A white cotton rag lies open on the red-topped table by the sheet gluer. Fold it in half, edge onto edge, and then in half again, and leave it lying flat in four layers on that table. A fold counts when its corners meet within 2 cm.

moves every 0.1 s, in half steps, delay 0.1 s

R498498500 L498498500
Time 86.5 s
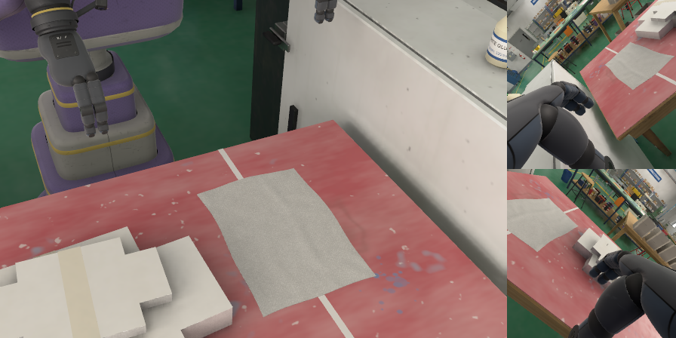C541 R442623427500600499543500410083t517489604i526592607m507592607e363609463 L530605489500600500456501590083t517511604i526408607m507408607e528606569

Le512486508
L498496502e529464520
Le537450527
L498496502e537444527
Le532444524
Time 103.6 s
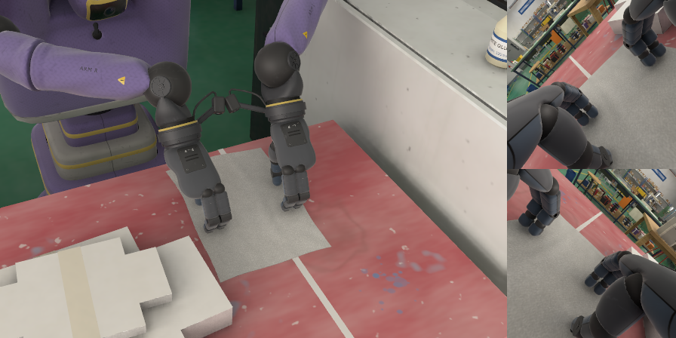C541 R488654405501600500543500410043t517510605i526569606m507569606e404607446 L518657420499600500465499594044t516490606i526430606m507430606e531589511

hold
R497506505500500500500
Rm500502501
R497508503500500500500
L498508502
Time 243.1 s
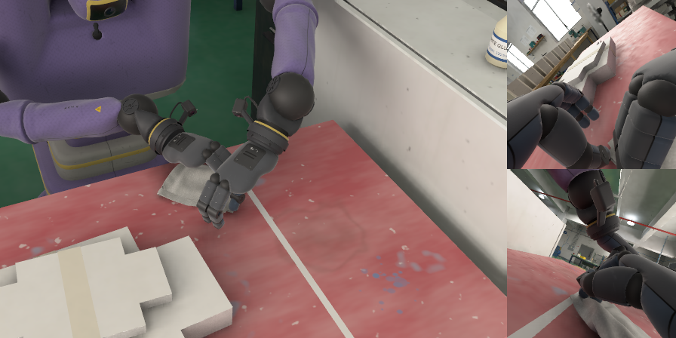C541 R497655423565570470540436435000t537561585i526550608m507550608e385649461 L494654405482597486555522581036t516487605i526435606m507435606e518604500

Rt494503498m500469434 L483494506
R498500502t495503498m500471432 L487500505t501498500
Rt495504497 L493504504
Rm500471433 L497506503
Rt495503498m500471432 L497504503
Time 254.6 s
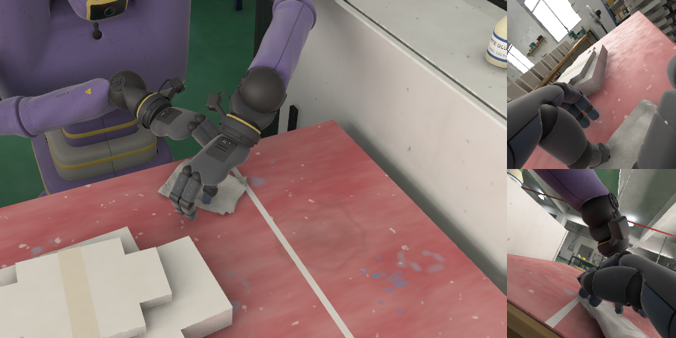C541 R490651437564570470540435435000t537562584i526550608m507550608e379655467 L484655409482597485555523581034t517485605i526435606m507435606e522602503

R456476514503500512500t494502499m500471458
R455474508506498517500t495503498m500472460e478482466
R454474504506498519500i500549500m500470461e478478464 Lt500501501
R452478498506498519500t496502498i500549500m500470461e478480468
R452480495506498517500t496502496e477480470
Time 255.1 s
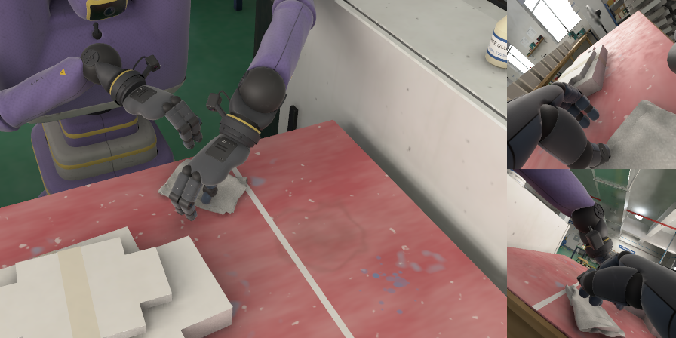C541 R477645440555579474549444433000t537562584i526551608m507551608e372653461 L484655409482597485554523581034t517485606i526435606m507435606e522602503

R464484494505500513500t496501499i500549500 L499504504
R485492497t497501498
Rt497502497i500550500
Rt496502498
Rt496502498 Lt499501499
R489490496500500502500t497502497 L501488504t499515499i500488500m500488500
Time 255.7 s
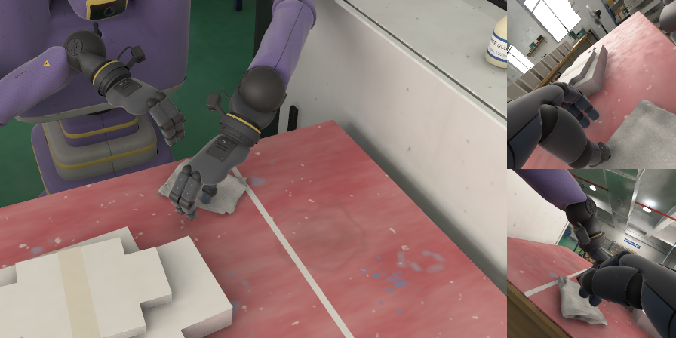C541 R471643439549584476553450431000t538561583i526550608m507550608e369651457 L484655409482597485555523581034t517484606i526435606m507435606e522602503

R473480490503500505500t497502498m500471459 L505462505t499524498i500482500m500482500
R462470476507500511500m500470458 L521440512t500521499
R453464457508498519500t497501498m500471458 L542436521t501508500
R453462453509498523500m500471461 L555442526507500496500t501499500
R454468461509500523500t497501499i500551500m500471458 L558450530516498490500e512458510
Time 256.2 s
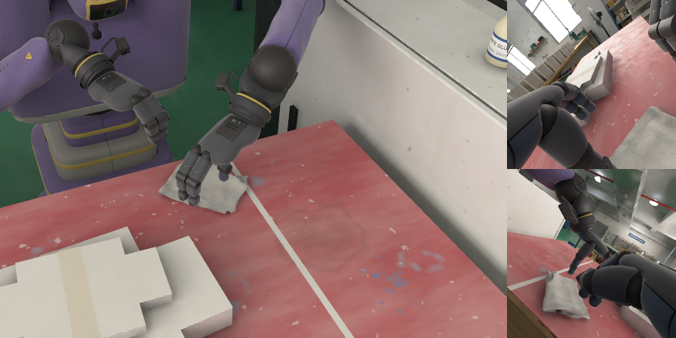C541 R463638433542589480557458430000t538561583i526550608m507550608e365645451 L489645411482597485555523581073t516506605i526418606m507418606e526597506

R458474468509500521500t497502497 L557454532524498486500e503450503
R461478474508500519500t497502498m500471459 L557458536527496484500t500499500
R467482479508500519500m500471458 L556468539527496482500
R474486483508498519500t497501498m500471461e499466478 L557474543527498482500
R483492489505498515500t497502498m500473460 L542482533520498487500
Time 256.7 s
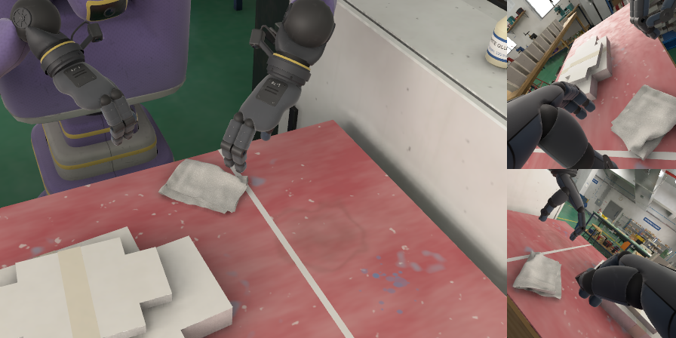C541 R452632425524597489564476427000t538560583i526550608m507550608e362636443 L506634420495600506554498584070t517503605i526417606m507417606e529585509

R491494498t497501498 L518492516509498494500
Rt497501499m500471461
Rt497502498m500471458
Rt497502498
Rm500471459
Rt497501498m500471458
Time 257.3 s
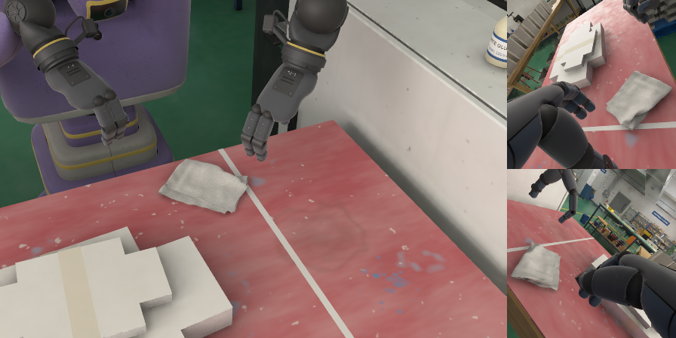C541 R449631423517598491566482427000t538560582i526550608m507550608e362632441 L512632425501599515553487584070t517503605i526417606m507417606e529582510

Rt498501500m500471461 L498498500
Rt498502498m500473460
Rt498502497
Rt496501498m500471461
Rt497501498m500471458
R505502497t497502498 L495500497498502500500t500492500i500507500m500507500
R533516484488498494500m500471459 L480512476491502504500t500487500i500512500m500512500
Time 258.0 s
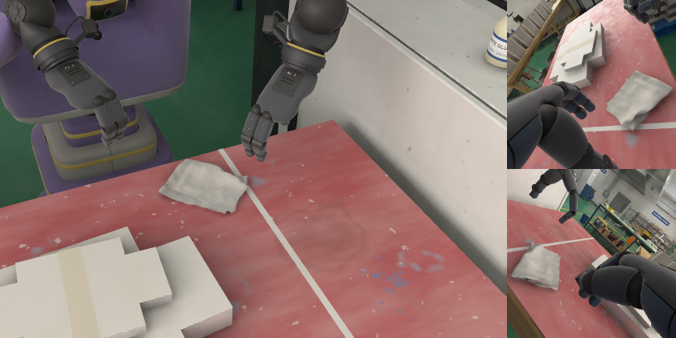C541 R450631423517598491566482427000t538560582i526550608m507550608e362632441 L512632424501599514553487584069t517503605i526417606m507417606e529583509

R560530474479496490500t498502499m500471458 L466526457486502509500t500487500i500512500m500512500
R570538472477494489500t497501500m500471461 L463534453484502510500t500488500i500512500m500512500
R570540474475494487500m500473460 L464536457482502510500t500491500i500506500m500503500
R571542478475494487500t497501498 L467538462482502510500t500497500i500504500m500504500
R569546480474494485500m500471461 L468540468482502510500t500498500i500504500
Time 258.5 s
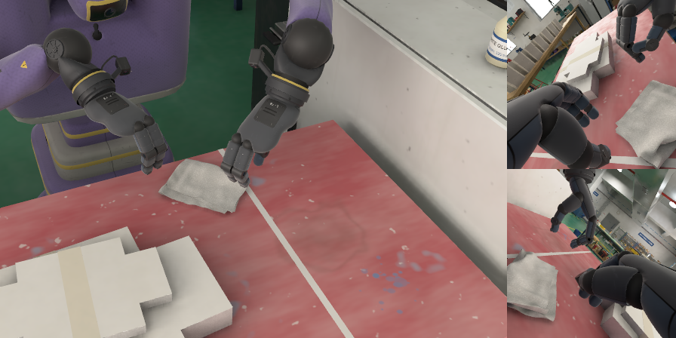C541 R467640415526593474566463435000t538560583i526550608m507550608e368637444 L503641412493600501555504583037t517485606i526433607m507433607e524591504

R565548481476494485500t498502497i500550500m500471458 L472542476482502510500t501487498i500512498m500507499e478542486
R560546484478494484500t497502499 L475544481484502510500t500499500i500501500m500501500e479542488
R551538489480494486500t497501500m500471459 L483538487486502509500t500503500
R538532494488496490500t497501499i500551500m500471458 L486530493489502507500
R520514498493498495500t498502498m500472462 L493512497495500503500
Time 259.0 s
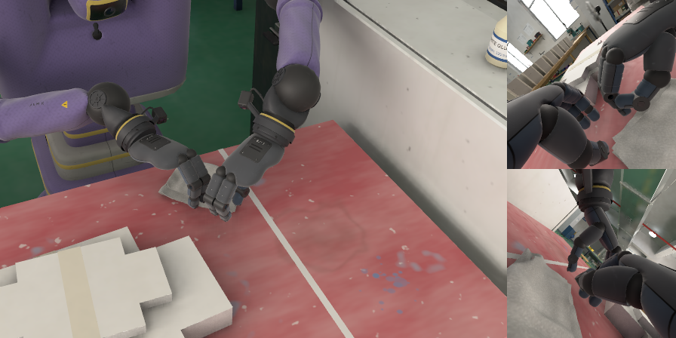C541 R483652410539582458564444448000t538560582i526550608m507550608e377643451 L497653406483598487555521581031t517483605i526436606m507436606e519602501

R504502501t498502497i500550500 L497502503
R498498502500500498500t497502498
Ri500550500m500471461
Rt498501499i500551500m500472460
Rm500472462
Rt497502498m500471461
Rt498502499m500472460 L497494505
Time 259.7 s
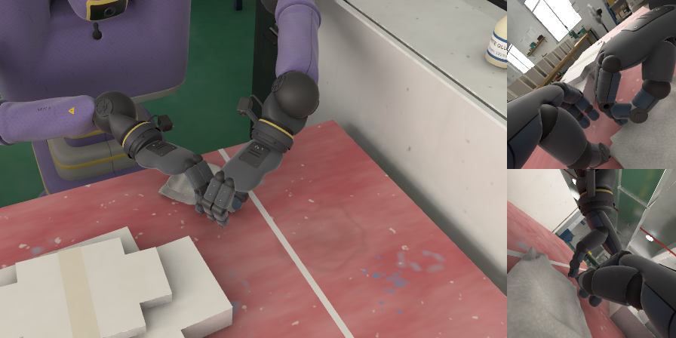C541 R485654410540581457563442449000t538560582i526550608m507550608e379644453 L496654405482597485555522580034t517485605i526435607m507435607e519604501

Rt497502499m500472462
Rt498501499m500471461
Rt497501499m500471458
Rm500473460
Rm500471461 L497500503
Rm500471458 L496504501
L496506501
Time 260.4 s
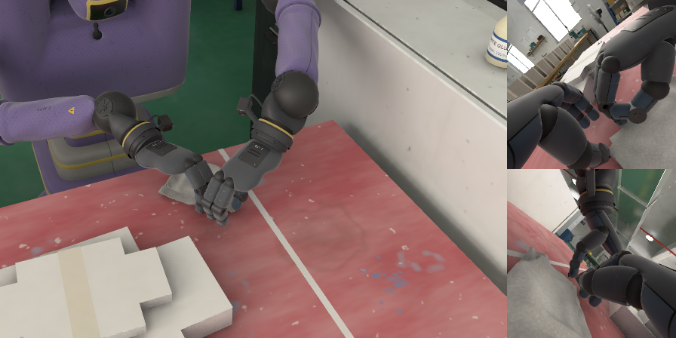C541 R485654410540581457563442449000t538560582i526550608m507550608e379644453 L496654405482597485555522580034t517485605i526435607m507435607e519604501

Rt498501500m500471459 L497506503
Rm500471458 L498506502
Rt497501500m500472462 L498506502
Rt497502498
Rm500471458 Lt499500501
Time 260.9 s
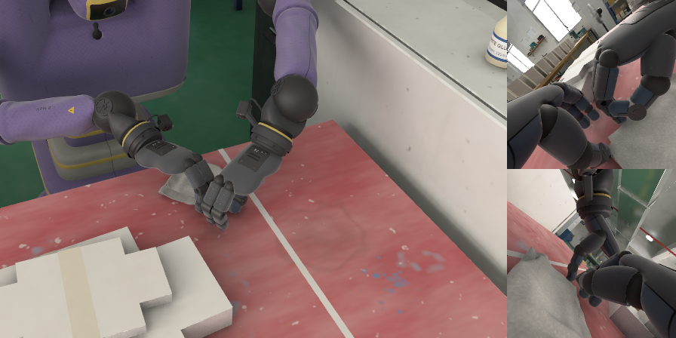C541 R485654410540581457563441449000t538560582i526550608m507550608e379644453 L496655405482597485555522581033t518485605i526435607m507435607e518605500

Rt497501499m500471461
Rt498500500m500472462 Lt498500501
Ri500550500 L497506505t498500500
R500498502t497501498m500471461
R502502502t497502498m500472460
R503506503t498501500m500472462 L497504505
R502508502t498502498m500471461 Lt498501500
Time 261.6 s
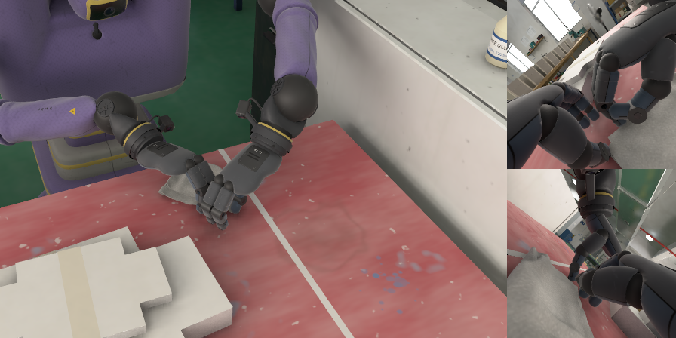C541 R486654410540581457563442449000t538560582i526550608m507550608e379644453 L496655405482597486555522581033t517484606i526435607m507435607e518605500

R500506502t497502498i500551500m500472460 L497502503
R500502502t496503499m500472462
R500504500t496502500i500556497m500471461
R502504500t495503499i500561494m500472460
R504502499t495503499i500565491m500472462
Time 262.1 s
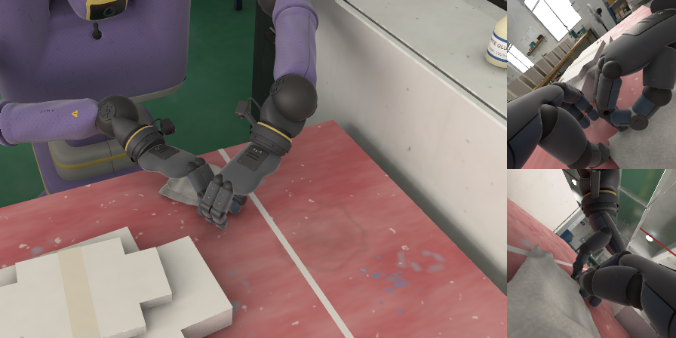C541 R486656410541581457563441449000t538561583i526550608m507550608e380645454 L496655405482597485555522581034t517485606i526435607m507435607e518605500

R506502499i500569487m500470461
Rt496503499i500571483
Rt495503499i500572481
Rt494503499i500574478 L499502504
Rt495503499i500575476
Rt495503497i500576475
R496490501t495503498 L501494504
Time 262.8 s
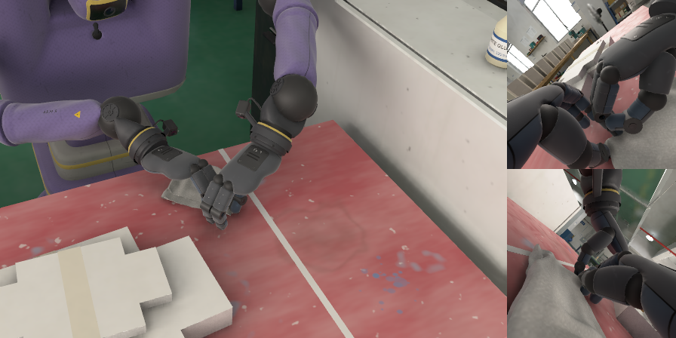C541 R487656410540581457563441449000t537565582i526555609m507555609e381644454 L496655405482597485555522581033t517484606i526435607m507435607e518605500

R492476500t495502499 L505480503
R482468500t495500501i500564487 L511470502
R468470505t495501499i500549496 L515472501t501500500
R461478507t495501500i500545498 L517480502
R459486509t495501500i500544499 L517486502
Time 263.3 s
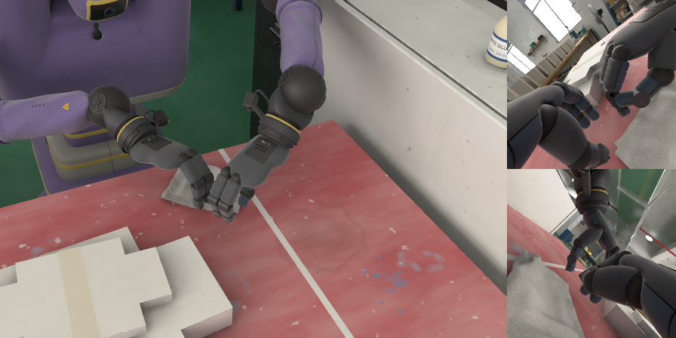C541 R482651410540581457563441449000t537564583i526555609m507555609e377644452 L499651404482597485555522580034t516485606i526435607m507435607e518603500

R469492507t495502499i500544499 L513492503
Rt495501498
R497498503t496501498 L499498504
Rt496500499
Rt496501499 Lt500501500i500499500m500499500
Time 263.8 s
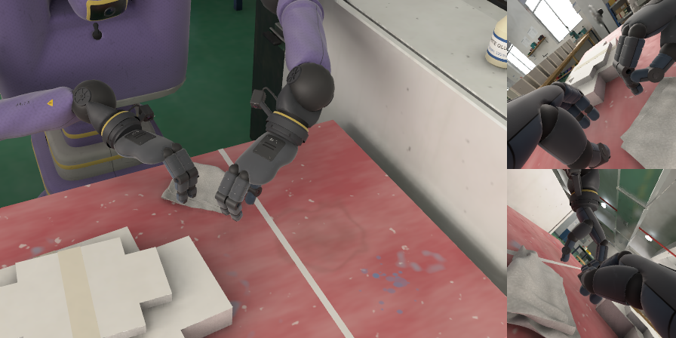C541 R477650411540581457563442449000t537564583i526554609m507554609e371645452 L501650404482597485555522580034t517485606i526435607m507435607e518603500

R483486506507502505500t497500500 L511490512503500497500t500513500i500487500m500487500
R456470516519504510500t497500499i500546499 L528478524511498493500i500487500m500487500
R441456521523506513500 L540470532514498491500
R436454525526508515500e475470473 L542470533514498491500
R436458525528506516500t497501498 L542472533514496491500
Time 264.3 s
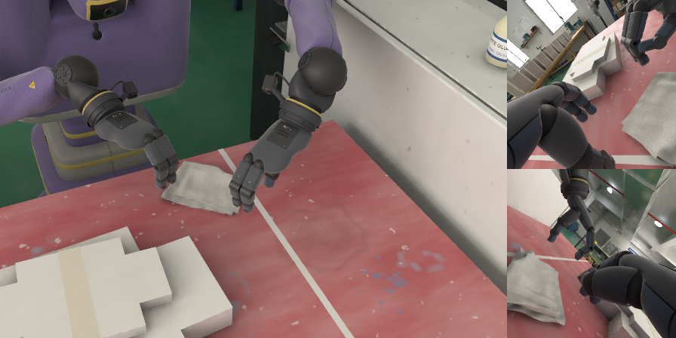C541 R468643415533589467565454440000t537562582i526554609m507554609e367642448 L508646409487599493555513582058t516497606i526423607m507423607e521599502

R437456522528506516500t497501499 L542472533516496488500
R438456524526506517500t497501498 L542472533516498488500
R438456524526508517500t497500499i500547499 L542472532516498490500
R453468517519506512500t497501499 L530478524511498493500
R479484507509502504500t497501498 L511488514505500497500
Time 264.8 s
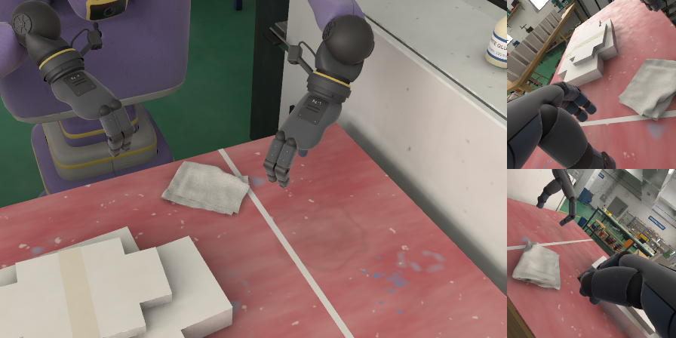C541 R450633422518598489566480427000t537562582i526553609m507553609e362634442 L521639417497600507554496584060t516498606i526422607m507422607e524592504

hold
hold
hold
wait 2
Rt496502499 L497498503e493496495
Rt497502499
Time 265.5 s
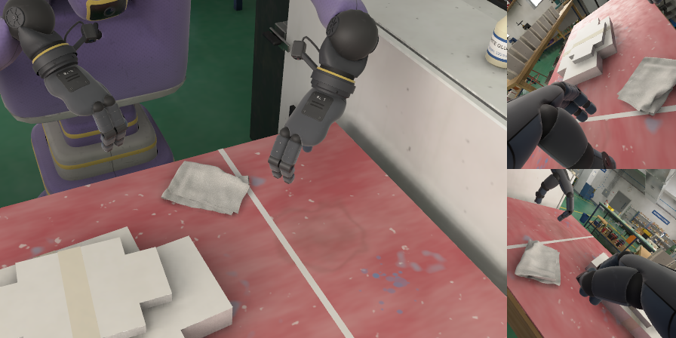C541 R449632422517598492566482427000t538561582i526553609m507553609e362633442 L522639418498600508554494584060t516498606i526422607m507422607e524591504

hold
R498496502t496502499
Rt497501498
Rt498501499
Rt498501498
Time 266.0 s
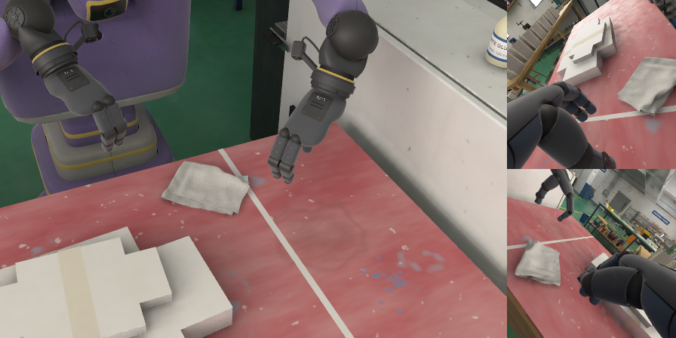C541 R449632422517598492566482427000t538561582i526553609m507553609e362634442 L522639418498600508554494584060t516498606i526422607m507422607e524590504

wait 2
Rt497501499
Rt497501500
Rt497502499
hold
Rt497501499
Rt496500500
Rt497501498
hold
